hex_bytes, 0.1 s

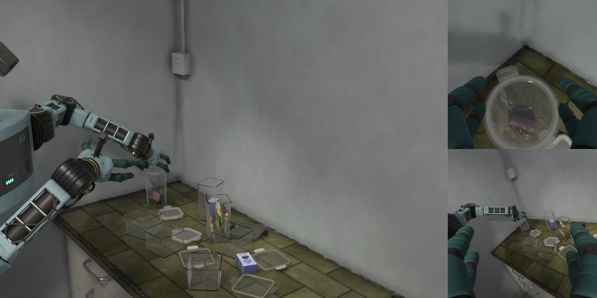R -290 432 1282, 13 13 98, 92 36 -17, 112, tips 19 -66 131, 19 66 131, -19 66 131, -19 -66 131. L -277 728 2074, 17 64 75, 97 0 -23, 86, tips 18 51 131, 19 -51 131, -19 -54 131, -19 53 131. Camera 896, 0 30 95, 100 0 0

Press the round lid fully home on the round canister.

7FF7FF7FB8008008000008008008008008008008008008008008008008008008008008008003BE80080080080080080080080D800800800800
